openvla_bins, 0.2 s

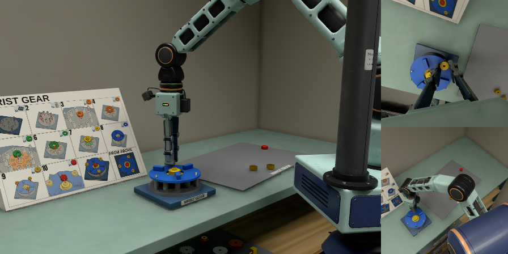R -54 82 1100, -1 98 19, 27 -18 95, 24. Base. Camera 386, 0 -98 -19

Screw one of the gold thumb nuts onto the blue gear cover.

128 128 128 128 158 133 37 128 128 128
